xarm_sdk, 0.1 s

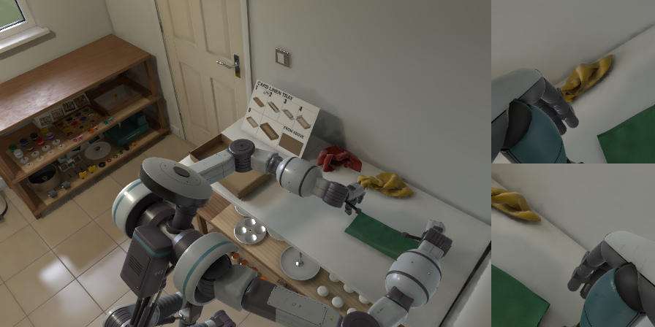R 836 -624 901, 16 3 -99, 97 17 16, 51, tips 21 23 153, 30 94 155, 5 94 155. L 794 -303 904, 17 1 -99, -98 -11 -17, 51, tips 22 -22 154, 30 -94 155, 6 -94 155. Base. Camera -260 -816 2293, 47 53 -71, 71 -70 -6
right.set_servo_cartesian([835.7, -624.2, 901.4, 170.8, 0.0, 100.1])
right.set_gripper_position(363)
right.move_thumb(21.4, 22.6, 152.9)
right.move_index(29.6, 93.8, 154.6)
right.move_middle(5.4, 93.9, 154.7)
left.set_servo_cartesian([794.4, -303.1, 904.5, -170.5, -0.5, -83.8])
left.set_gripper_position(366)
left.move_thumb(21.8, -22.2, 153.6)
left.move_index(29.6, -93.7, 154.6)
left.move_middle(6.2, -94.0, 154.5)
base.move(0.0, 0.0, 0.0)

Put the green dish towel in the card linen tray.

right.set_servo_cartesian([816.8, -640.1, 904.9, 171.8, 0.1, 100.2])
right.set_gripper_position(357)
right.move_thumb(21.4, 22.0, 153.4)
right.move_index(29.6, 92.7, 154.5)
right.move_middle(5.4, 93.4, 154.3)
left.set_servo_cartesian([770.2, -296.3, 905.0, -171.9, -0.1, -83.7])
left.set_gripper_position(358)
left.move_thumb(21.6, -22.0, 153.6)
left.move_index(29.6, -93.1, 154.6)
left.move_middle(6.2, -93.5, 154.6)
base.move(0.0, 0.1, 0.0)
